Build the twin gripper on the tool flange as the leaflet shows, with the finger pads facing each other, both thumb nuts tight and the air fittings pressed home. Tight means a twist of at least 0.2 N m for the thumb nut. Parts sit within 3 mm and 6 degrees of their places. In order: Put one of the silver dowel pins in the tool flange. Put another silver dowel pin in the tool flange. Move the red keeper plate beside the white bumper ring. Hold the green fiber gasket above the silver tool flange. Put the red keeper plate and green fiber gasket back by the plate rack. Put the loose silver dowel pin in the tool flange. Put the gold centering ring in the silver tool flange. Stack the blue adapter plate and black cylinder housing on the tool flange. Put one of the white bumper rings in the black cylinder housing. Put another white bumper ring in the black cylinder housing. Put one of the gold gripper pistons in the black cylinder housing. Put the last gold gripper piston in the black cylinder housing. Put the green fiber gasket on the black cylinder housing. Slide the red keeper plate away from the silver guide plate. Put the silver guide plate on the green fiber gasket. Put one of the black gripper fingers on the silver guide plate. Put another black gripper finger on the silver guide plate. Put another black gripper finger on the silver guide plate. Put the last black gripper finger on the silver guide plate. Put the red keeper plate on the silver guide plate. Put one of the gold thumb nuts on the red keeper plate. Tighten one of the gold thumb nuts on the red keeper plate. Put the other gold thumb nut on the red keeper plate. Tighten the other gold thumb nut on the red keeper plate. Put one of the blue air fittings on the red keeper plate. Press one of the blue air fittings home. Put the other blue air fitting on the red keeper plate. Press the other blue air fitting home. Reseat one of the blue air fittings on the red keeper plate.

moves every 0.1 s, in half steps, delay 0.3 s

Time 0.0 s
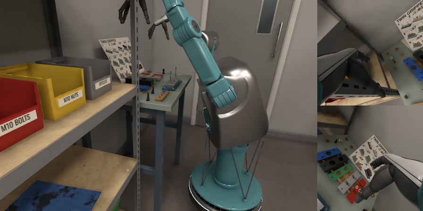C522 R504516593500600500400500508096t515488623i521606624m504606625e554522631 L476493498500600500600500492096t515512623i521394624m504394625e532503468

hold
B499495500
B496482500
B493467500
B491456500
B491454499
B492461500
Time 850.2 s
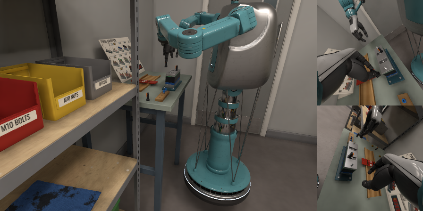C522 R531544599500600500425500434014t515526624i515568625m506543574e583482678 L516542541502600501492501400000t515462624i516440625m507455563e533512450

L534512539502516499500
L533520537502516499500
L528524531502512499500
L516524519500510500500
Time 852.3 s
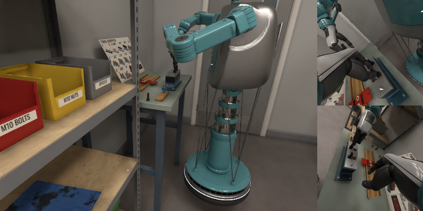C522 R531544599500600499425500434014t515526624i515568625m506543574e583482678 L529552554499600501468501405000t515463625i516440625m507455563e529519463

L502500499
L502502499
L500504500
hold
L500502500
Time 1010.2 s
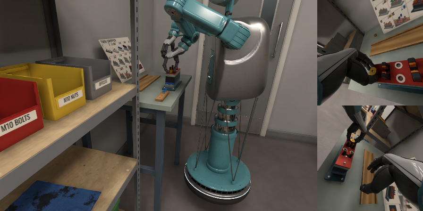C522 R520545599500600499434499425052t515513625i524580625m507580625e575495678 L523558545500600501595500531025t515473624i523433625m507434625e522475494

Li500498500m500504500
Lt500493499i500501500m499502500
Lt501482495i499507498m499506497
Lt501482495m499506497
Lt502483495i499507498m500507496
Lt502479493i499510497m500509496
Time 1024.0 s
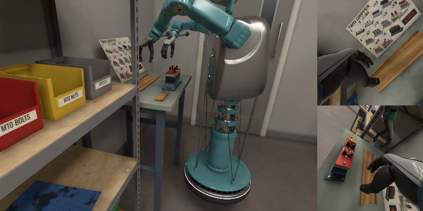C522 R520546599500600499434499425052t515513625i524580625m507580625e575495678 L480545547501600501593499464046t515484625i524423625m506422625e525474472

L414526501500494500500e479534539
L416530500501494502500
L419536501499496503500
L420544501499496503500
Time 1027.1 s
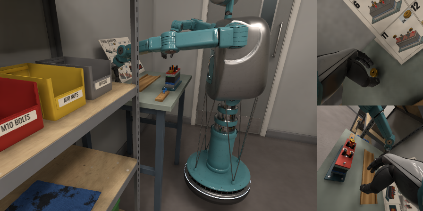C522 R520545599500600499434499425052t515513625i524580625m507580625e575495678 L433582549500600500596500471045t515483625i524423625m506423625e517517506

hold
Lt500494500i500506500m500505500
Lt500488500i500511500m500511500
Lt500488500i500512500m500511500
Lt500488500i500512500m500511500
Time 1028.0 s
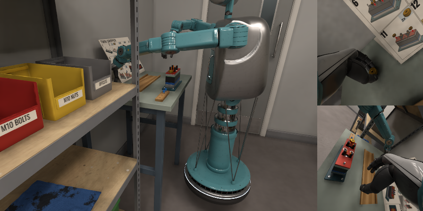C522 R520546599500600499434499425052t515513625i524580625m507580625e575495678 L433582549499600500596501471021t515472625i524436626m506435625e518518507

Lt501487496i499507498
Lt501486496i499509498m500508497
hold
hold
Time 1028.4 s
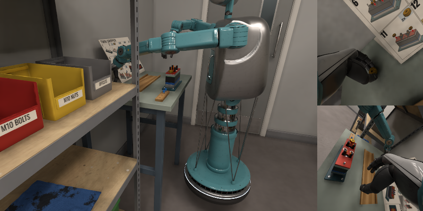C522 R520546599500600499434499425052t515513625i524580625m507580625e575495678 L433583549500600500596500471019t516469624i524435625m506434625e518518507

hold
Lt501490498i499505499m500504499
hold
L500498500
Lt501490497
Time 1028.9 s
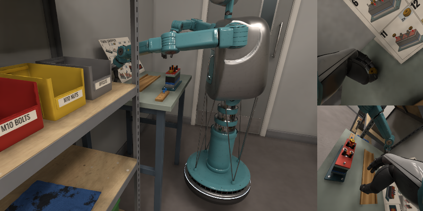C522 R520546599500600499434499425052t515513625i524580625m507580625e575495678 L433583549500600500596500471019t515470624i524436625m506435624e518518507

hold
hold
R503500510 L499494498
R505500520 L500488500
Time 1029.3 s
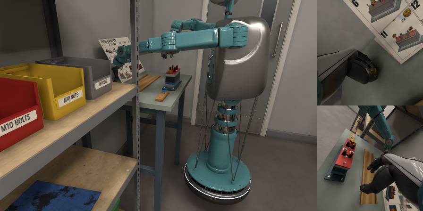C522 R520546599500600499434499425052t515513625i524580625m507580625e575495678 L433582549499600500596501471020t516470624i524436626m507435625e517518507

R508500531 L505476502
R511500541 L512466501e492456469
R513500545 L525450501
R513500545 L538440506t501490497i498506498m499505498
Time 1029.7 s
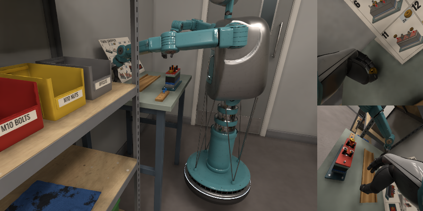C522 R521545601500600499434499425052t515513625i524580625m507580625e577495679 L433581548499600500596501471020t516470624i524436626m507435625e517517506

R512500543 L548442512t501488497i498507498m499506498
R510500544 L554448516t501487496i498508497m500507497e502450459
R511500546 L560454518t501486496
R513502545 L562458519
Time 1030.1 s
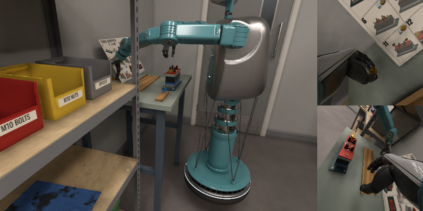C522 R523545610499600499434499425052t515513625i524580625m507580625e587498683 L438571549499600500596501471020t516470624i524436626m506435625e515504497

R512502543 L566464522m500506498
R511500541 L567468523e509456487
R509500533e526510503 L569472523
R505500524 L569474523
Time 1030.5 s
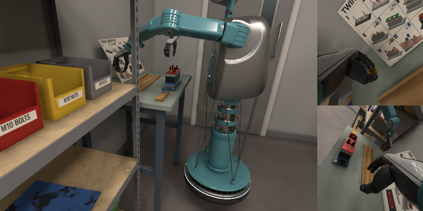C522 R526546621500600499434499425052t515513625i524580625m507580625e598501685 L452560554499600500596501471019t516470624i523436625m507436624e517491488

R502500514 L569472524501494497500
L572480525501490497500
L571482528499488498500
L571484528499486498500
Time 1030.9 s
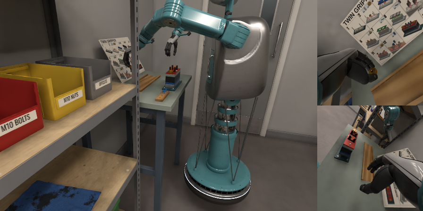C522 R527546628499600499434499425052t515513625i524580625m507580625e602503686 L467554559499600500596501472019t516470624i523436625m507435625e519483487

L570486526500486500500e511472532
L570488526500486500500
L572490525499486498500
L572492525499486498500
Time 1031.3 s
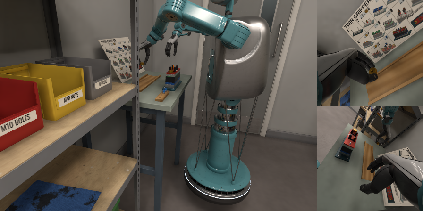C522 R527546628500600499434499425052t515513625i524580625m507580625e602503686 L481550564500600501598500481019t516470624i523436625m507435625e520479490

L572494525499486498500e515482544
L573496527499486498500
L573498527499486498500
L572500525500486500500e510502548
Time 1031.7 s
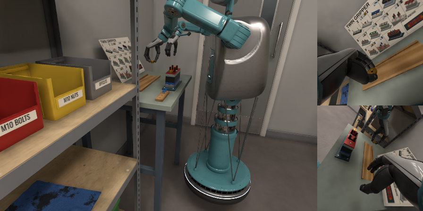C522 R527546628500600499434499425052t515513625i524580625m507580625e602503686 L496548570500600501600500491019t516470624i523436625m507435625e523474498

L574504524500486500500e500522547
R500500500 L574508524499486498500e496540546
Re500500500 L573512523499486498500e495550549
L569516518500486500500e495556549
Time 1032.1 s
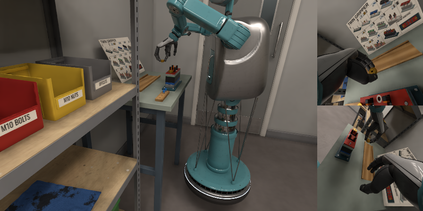C522 R528546628500600499434499425052t515513625i524580625m507580625e602503686 L514548576500600501600500503019t516470624i523436625m507435625e525474511

Re500494500 L554518512500490500500e497552539
L538524506500492500500e497550526
Re498508501 L515516504
Le499506503
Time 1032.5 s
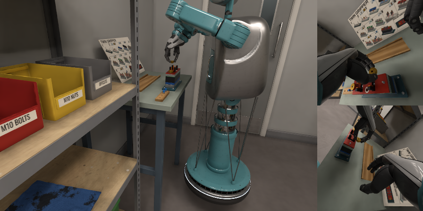C522 R527545628500600499434499425052t515513625i524580625m507580625e603502686 L528550580500600501599500513019t516470624i523436625m507435625e525482519

L501502497499500498500
hold
hold
L501502502
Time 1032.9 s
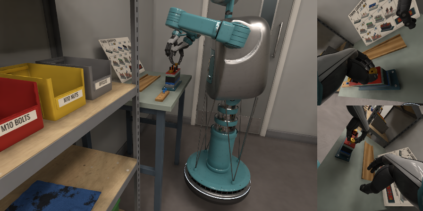C522 R527546628500600499434499425052t515513625i524580625m507580625e602503686 L533553581500600501599500516019t516470624i523436625m507435625e524489522

L502504504498500501500
L503506501
L502506499
hold
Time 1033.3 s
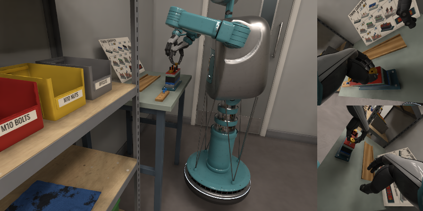C522 R527546628500600499434499425052t515513625i524580625m507580625e602503686 L533553581501600501599499516019t516470624i523436625m507435625e524489523

hold
hold
L501500502
hold
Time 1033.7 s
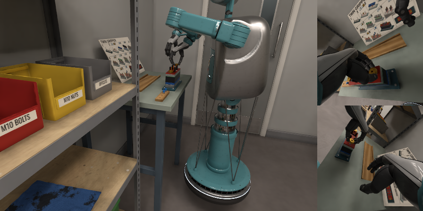C522 R528546628500600499434499425052t515513625i524580625m507580625e602503686 L533554581500600500599500516019t516470624i523436625m507435625e525489523

L501502502
L500504500e496516502
L500504500e494524501
Re500498500
L500502500e498510501
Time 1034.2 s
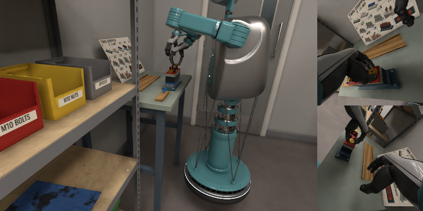C522 R528546628500600499434499425052t515513625i524580625m507580625e602503686 L534554581500600500599500516019t516470624i523436625m507435625e525489524

Re500494500 L502504499
Le500508500
L500504500
R502502499
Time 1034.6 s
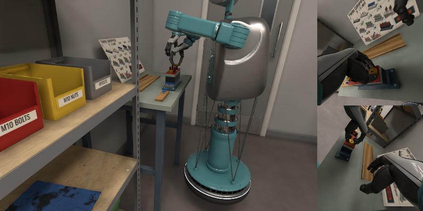C522 R528546628500600499434499425052t515513625i524580625m507580625e602504686 L534555581500600500599500517019t516470624i523436625m507436624e524493524

hold
hold
hold
hold
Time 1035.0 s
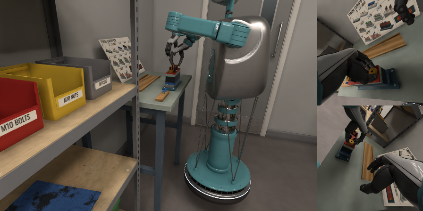C522 R527546628500600499434499425052t515513625i524580625m507580625e602502686 L533556581500600500599500517019t516470624i523436625m507435624e524494523

L501502502
hold
L502504499500502500500
L502504499500514500500
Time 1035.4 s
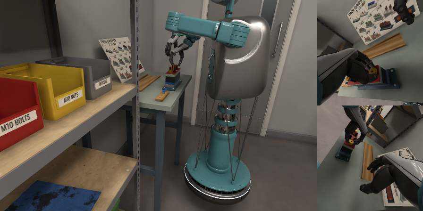C522 R527546628500600499434499425052t515513625i524580625m507580625e602502686 L533556581500600500599500516019t516470624i523436625m506435625e524494523

L502502499500528500500
L502500499500534500500e488506475
L502500499500536500500e484520472
L502500499500536500500
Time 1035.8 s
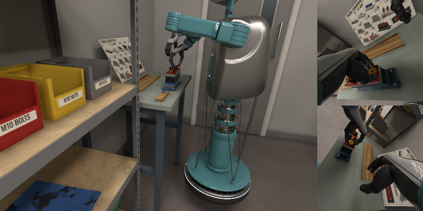C522 R527546628500600499434499425052t515513625i524580625m507580625e602502686 L534556581500600500600500506019t515469624i523436625m506435625e523494521

L502500499500534500500e485518469
L502498499500534500500e486524467
L502498499500534500500
L502498499500534500500t500487496i500508498m499508497
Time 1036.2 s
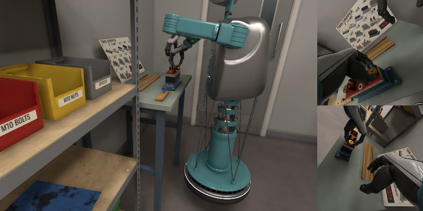C522 R527546628500600499434499425052t515513625i524580625m507580625e602503686 L534557581499600500598501480019t516469624i523436625m506435625e519497515

L502498499500536500500
L502498499499536498500
L502498499499534498500
L502498499502534499500
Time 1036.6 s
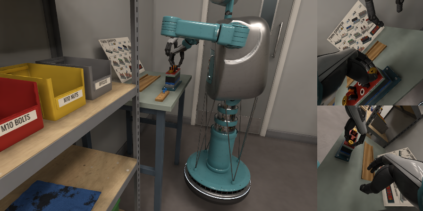C522 R527546628500600499434499425052t515513625i524580625m507580625e602503686 L534557581499600500589501455019t515469624i525436625m506435625e517499508

L502498499502536499500
L502498499500536500500
L502498499500532500500
L502498499500518500500
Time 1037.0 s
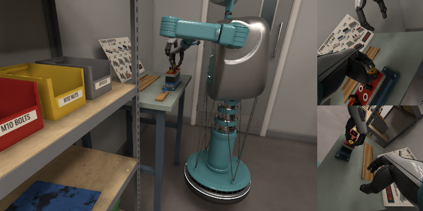C522 R527546628500600499434499425052t515513625i524580625m507580625e602503686 L534557580500600500577500436019t515469624i525436625m505435625e516499502

hold
hold
L502498499499500498500
Rt516506501i501511500m500505501
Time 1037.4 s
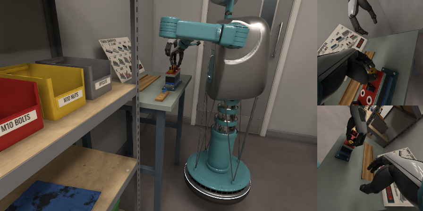C522 R527546628500600499434499425052t515513625i524580625m507580625e602503686 L534557580499600500563500423019t515469624i525436625m505435625e516500496

Rt542529493i502529495m500520502 L502498499500500500500
Rt553552477i503551481m499543497
Rt538569460i502549475m498560482
Rt505567454i501530481m498547480
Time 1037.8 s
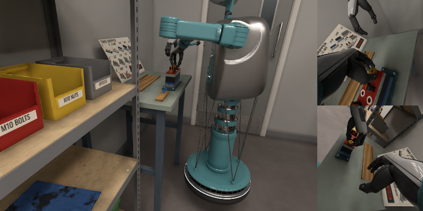C522 R527546628500600499434499425054t523516625i524586625m507583626e602503686 L534557580500600500563500422019t515469624i525436625m505435625e516500496

Rt486545468
Rt490519486i500506494m499510491
Rt494503500i501500500m500498502
Rt495493510i502492508m500451519
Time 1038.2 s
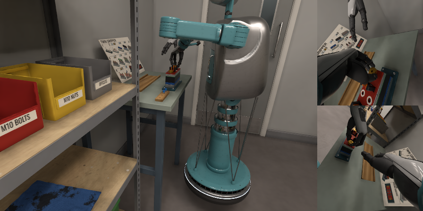C522 R527546628500600499434499425035t571590583i527638603m505643611e602503686 L534557580499600500563500422019t515469624i525436625m505435625e515500496

Rt487486516i502476518m500403499
Rt478481516i502478516m501402459
Rt477485509i500479512m502439442
Rt483492504
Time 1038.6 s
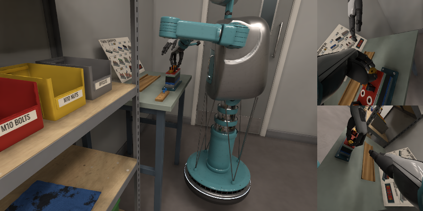C522 R527546628500600499434499425016t558597582i528635605m504622623e602503686 L534557580499600500563500422019t515469624i525436625m505435625e516500496

Rt492497500i500493503
Rt499497500m500500493
Rt500497500m500501495 Lt501491498i498506499m500506498
Lt500497499i499502499m500502499
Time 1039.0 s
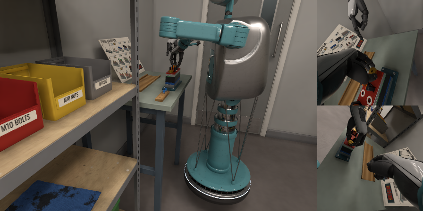C522 R527546628500600499434499425000t533581595i529611620m506539570e602503686 L534557580499600500563500422019t515469624i525436625m505435625e516500496

Lt500501500i500499500m500499500
Lt500501500m500499500
Lt500502500i500498500m500498500
L500500500t500503500i500498500m500498500
Lt500504500i500497500m500497500
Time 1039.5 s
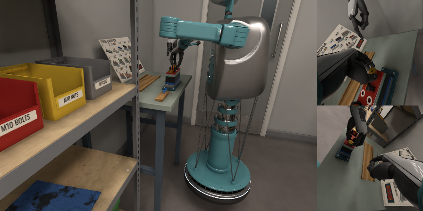C522 R527546628500600499434499425000t533578594i529610621m506540564e602503686 L534557580500600500563500422021t515470624i525434625m505433625e516500496

hold
Lt500503500
Lm501500500
L500498500i499499500
L500488500t500501500
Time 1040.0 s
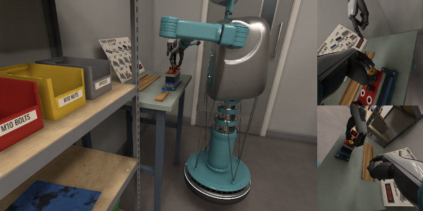C522 R528546628500600499434499425000t532578595i529610621m506540564e602503686 L534557580500600500563500422029t515474624i525431626m505430625e516500496

R499500498 L500478500
R502498490502496499500 L499472498e503476496
R503496479504490498500 L497468493
R502494463505482497500 L490462480
R503496454505478497500 L484460463500498500500
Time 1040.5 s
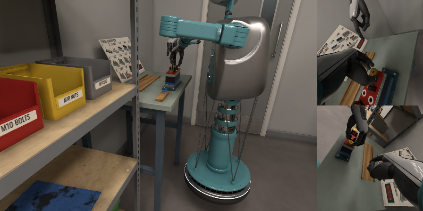C522 R527546628500600499434499425000t532578595i529610621m506540564e602503686 L534553580500600500563500422031t515476624i524430626m506430625e516497496

R503496450505476497500 L478468450500492500500
R502498448505476497500 L476478445499486498500
R501500446505476497500 L477488442499482498500
R499502447505476497500 L476496441502480499500e510494442
